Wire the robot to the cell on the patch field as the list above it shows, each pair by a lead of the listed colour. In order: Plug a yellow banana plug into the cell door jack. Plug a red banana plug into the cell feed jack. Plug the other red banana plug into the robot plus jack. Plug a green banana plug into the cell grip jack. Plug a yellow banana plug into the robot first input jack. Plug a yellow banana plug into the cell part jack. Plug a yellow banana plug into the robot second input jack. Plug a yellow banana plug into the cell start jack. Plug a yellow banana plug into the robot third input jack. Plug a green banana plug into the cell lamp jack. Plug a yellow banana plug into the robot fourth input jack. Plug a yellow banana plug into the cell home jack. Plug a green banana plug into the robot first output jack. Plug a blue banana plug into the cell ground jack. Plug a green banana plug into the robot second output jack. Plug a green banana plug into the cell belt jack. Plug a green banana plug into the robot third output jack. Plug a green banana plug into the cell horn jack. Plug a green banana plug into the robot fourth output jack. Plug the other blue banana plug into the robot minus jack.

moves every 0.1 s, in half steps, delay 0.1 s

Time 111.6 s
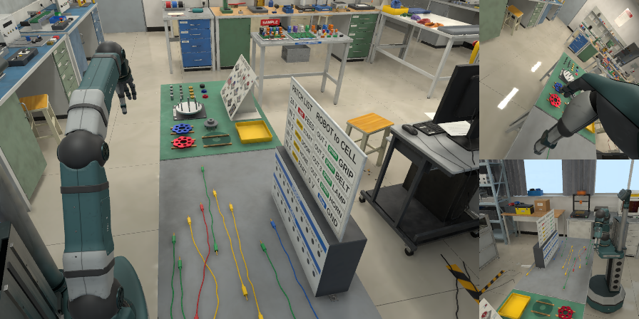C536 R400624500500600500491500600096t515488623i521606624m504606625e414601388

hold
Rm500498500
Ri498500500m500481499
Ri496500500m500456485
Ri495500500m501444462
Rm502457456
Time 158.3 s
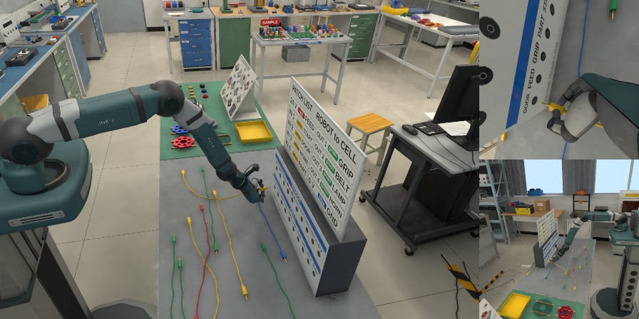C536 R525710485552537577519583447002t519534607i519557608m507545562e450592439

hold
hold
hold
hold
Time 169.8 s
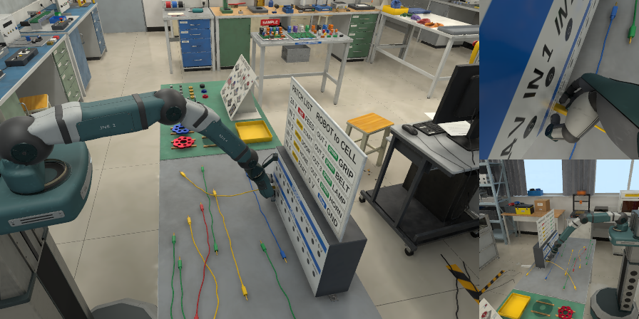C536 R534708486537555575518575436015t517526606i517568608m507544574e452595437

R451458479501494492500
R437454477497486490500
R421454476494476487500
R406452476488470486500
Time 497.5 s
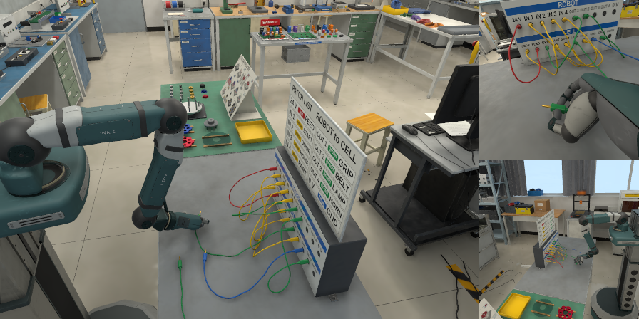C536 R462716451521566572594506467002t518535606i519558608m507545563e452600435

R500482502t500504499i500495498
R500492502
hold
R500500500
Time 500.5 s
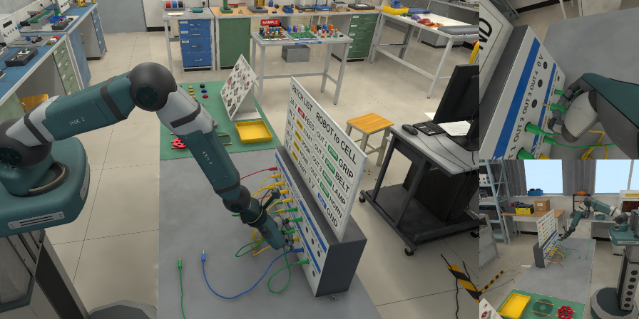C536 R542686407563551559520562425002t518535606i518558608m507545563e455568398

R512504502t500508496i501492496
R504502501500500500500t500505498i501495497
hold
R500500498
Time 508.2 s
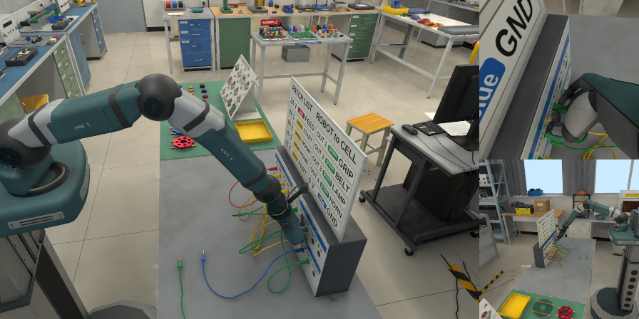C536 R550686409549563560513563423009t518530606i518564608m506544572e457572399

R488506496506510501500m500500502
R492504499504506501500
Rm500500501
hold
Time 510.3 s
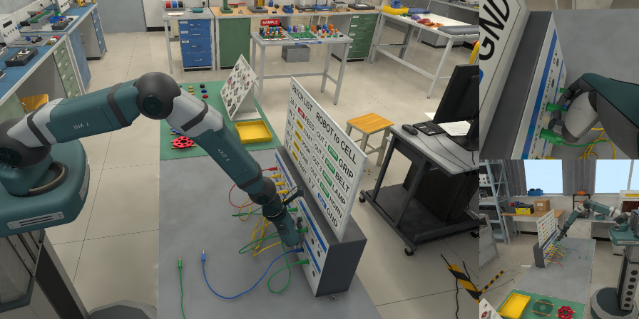C536 R548687409553561559508565425002t517534606i518557608m507544567e457572399

R517494509
R519494507
R520494503t503516491i504482489m500501498
R520498501
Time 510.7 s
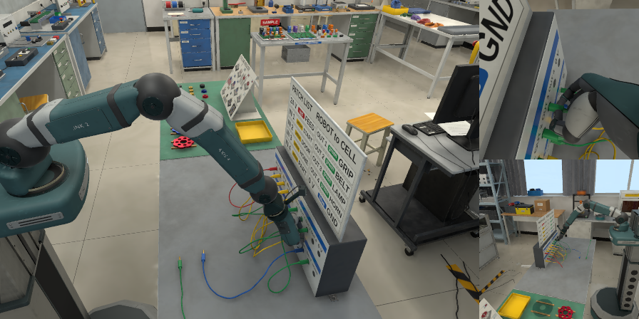C536 R549686409553561559508566425001t516535605i518558609m507544564e457572399

R518500503
R517502507
hold
R519500509
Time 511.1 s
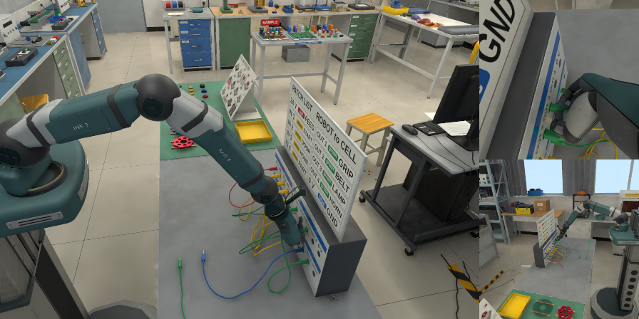C536 R549686409553561559508566425001t515535605i518558609m507545563e457573399

R517498507
R510498503
R504500501
R502500502
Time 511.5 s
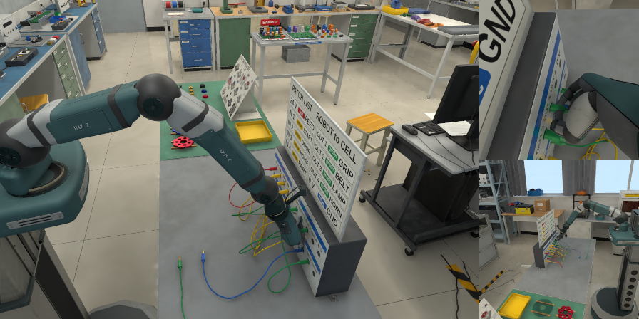C536 R549686409553561559508565425001t515535605i518558609m507545563e457572399

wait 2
R504500503t503512494i503486491
Rt501504498i501495497
Rt500499500i500501500
Rt500496501i500503500
Rt499494501i499505500
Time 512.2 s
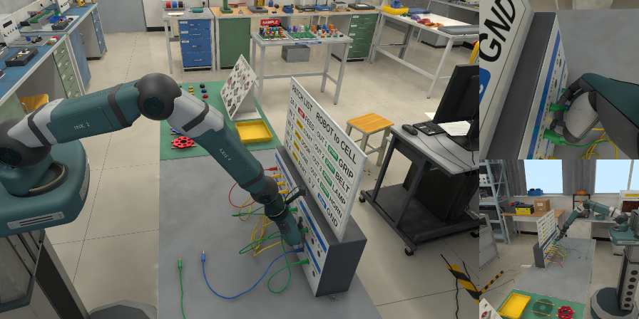C536 R549686409553561559508565425003t515534605i518559609m507545563e457572399

Rt500490501i498511499m500499505
Rt502494501i499509499m500498507
Rt502497500i499505499m500498508
R496496497i500500499m500500506
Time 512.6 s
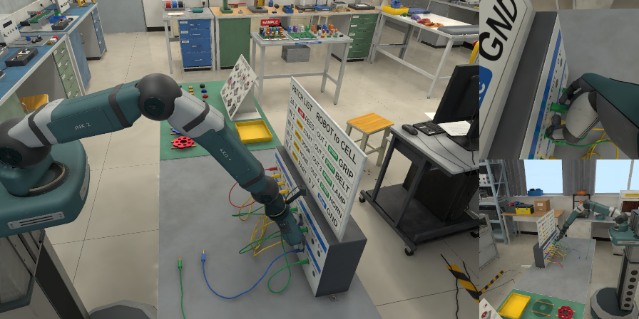C536 R550686409553561559508565425015t516526606i517569608m507543570e457572399

R483484491501500496500t501501500m499501505
R466470483499500494500m499501504
R443460477495496493500
R421458476491488495500m500500501
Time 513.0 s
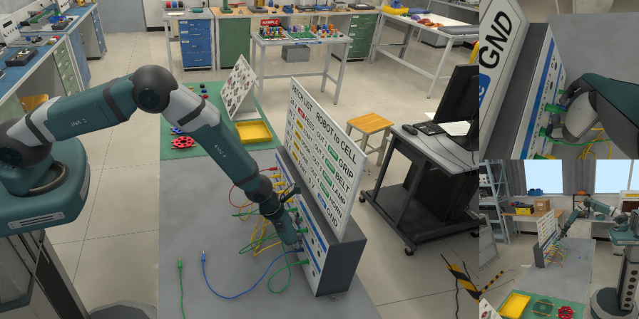C536 R543681406555560558511564424014t517526606i517568608m506543575e454564397

R404460480484480496500m500500499
R391460482480472499500
R386456481478468501500
R384456481477468503500
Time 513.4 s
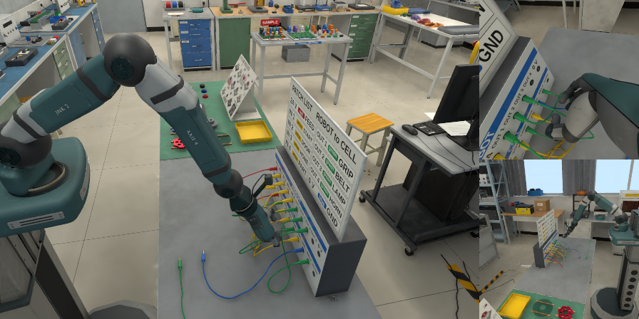C536 R522673402546566559526554420014t517527606i517568608m506543574e444548395

R385472483475466502500
R389496484474462500500
R401528483472460500500
R413550485472460500500
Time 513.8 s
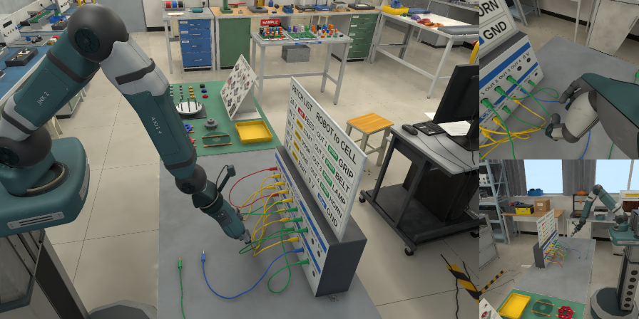C536 R499671398531577556547539421014t517527606i517568608m506543574e436539392

R421564486472462500500
R423570489472462498500
R425572489472464498500
R427570487472464498500
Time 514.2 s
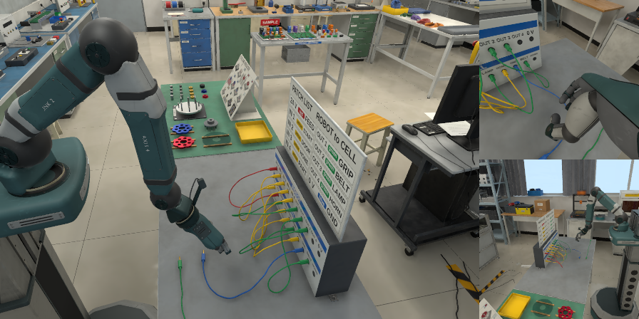C536 R482686395518587546568523430014t517527606i517568608m506543574e443547389

R429570488472464500500
R429572490472464500500
R425572489472464500500
R423572487470464500500
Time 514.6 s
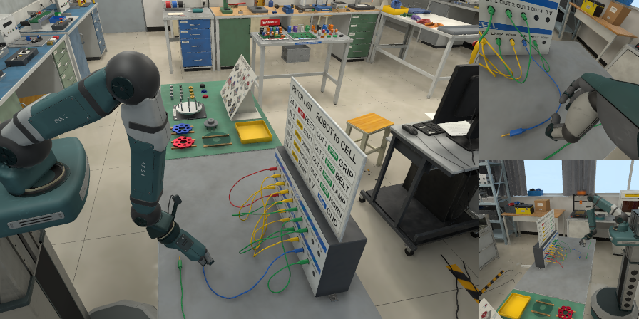C536 R467700392509595531584510446014t517527606i517568608m506543574e452562386

R425574487472466500500
R430574492472468500500
R446560494478474501500
R460542494484480500500
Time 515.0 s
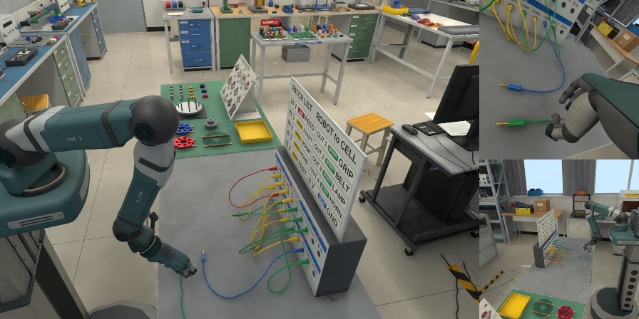C536 R453715389503599514594502466014t517527606i517568608m506543574e458582383

R481520495490490499500
R492506499496496499500
R500500500
hold
R502502502
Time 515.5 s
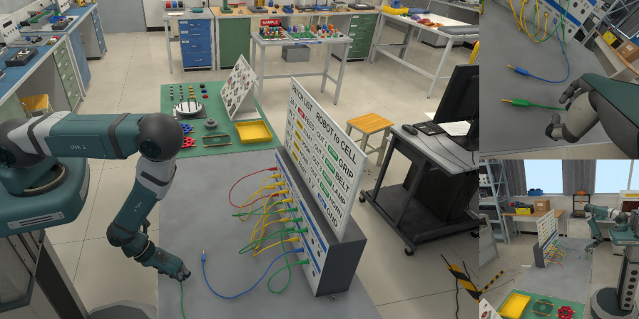C536 R451717388503599510595500470014t517527606i517568608m506543574e459586382

R501508520502494500500t500502499i500498499m500500499
R500516542502486500500t500499500i500500501m500500501
R502522553502484500500t500502499i500498499m501500500
R505522549502484500500t501504499i501496499m500500497
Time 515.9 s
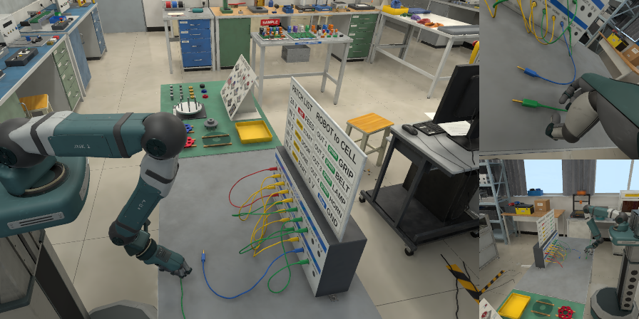C536 R451720395502599511597500477013t517527606i517567608m506543574e460589389

R504524541502486500500
R503522535502488498500t500499501i500500501m500500501
R502522527500490498500m500500502
R499520520500492500500
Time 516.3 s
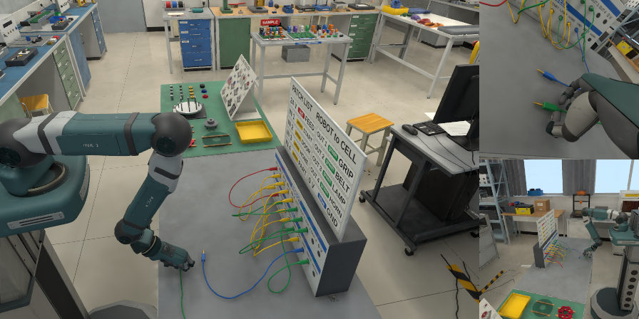C536 R451725402502599512599500486010t517529606i518565608m506543573e461594397

R500512512m500500501
hold
hold
hold
Rt500505500i500495500
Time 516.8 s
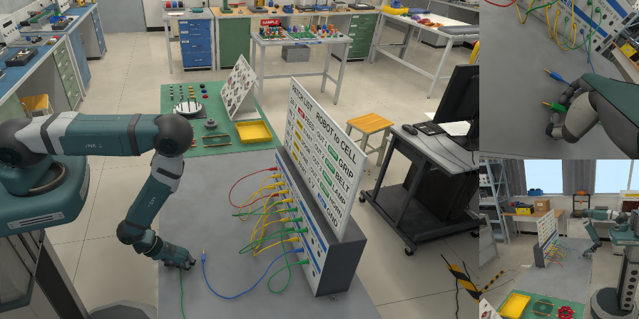C536 R451726404501599512599500488012t517528607i518566608m506543574e461596399

hold
R500498500i500495500
Ri500497500
Rt500501500
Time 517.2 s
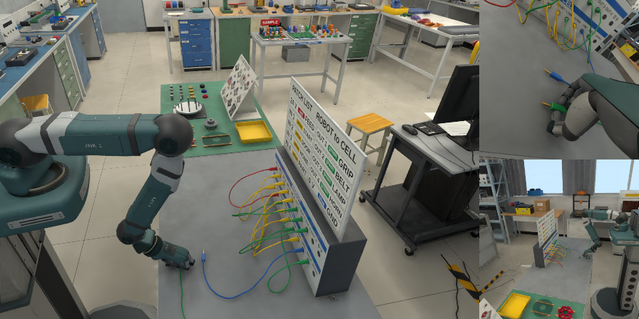C536 R451726404501599512599500488004t517533607i518561608m506543574e461595399

Rt500498500
Rt501501498i501496498m500500499
Rt501505497i501493496m500500497
Rt501506497
Ri501494498m500500497
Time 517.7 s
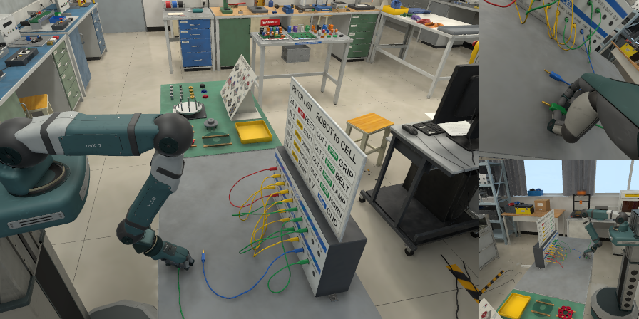C536 R451726404501599512599500488002t518534605i518558607m506543571e461595399

R502502502506506499500t500503499i501496499m500500497
R506502503515520496500t500502499m500500497
R510502501525532494500t499501500i500498499m500500497
R512502500534542491500t499500500m500500497
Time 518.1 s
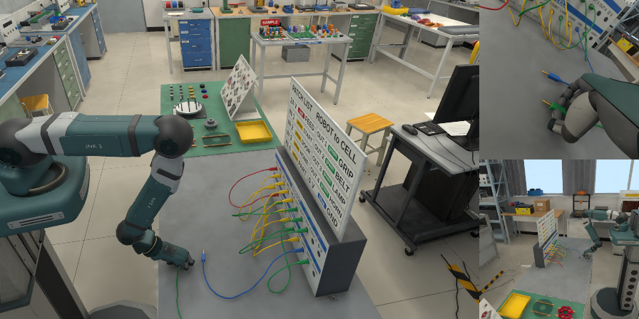C536 R453726404506598521597500476002t518534606i519558608m506543568e461597398

R514504502539546485500t499499500i500499499m500501499
R516504502541546482500i500499500m500501501
R516504502542542478500t500499500m500500503
R518504503540538474500m500500503
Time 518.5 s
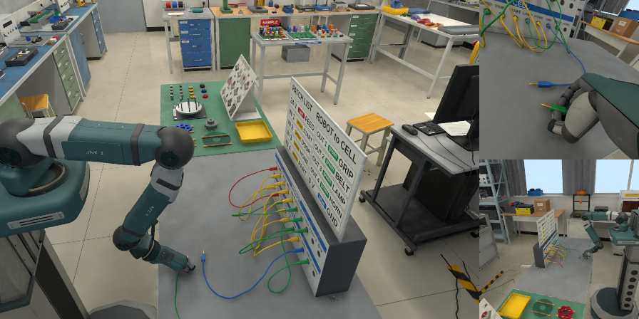C536 R457726406527587542584500447003t517533606i518558608m506544568e461606397

R516504502536530473500m500500503
R512504502528522478500m500500503
R508502501518512486500
R504500501509506493500
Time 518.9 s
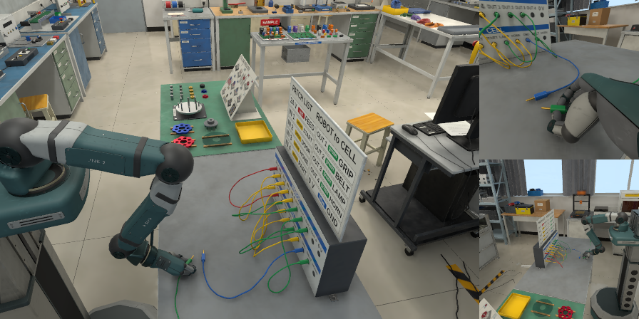C536 R460726407546572552575500433003t518532606i518558608m507543571e460616398

Rm500500502
hold
R500502500
Rt500502499i500497499
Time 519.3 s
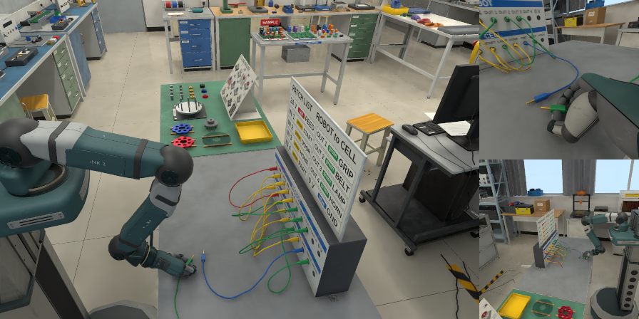C536 R460726407548570553574501433003t518532606i518558608m507543572e460617398

Rt500506498i501494497m500501499
Rt501510496i502490495m500500497
Rt501511495i502489494
Rm500500497
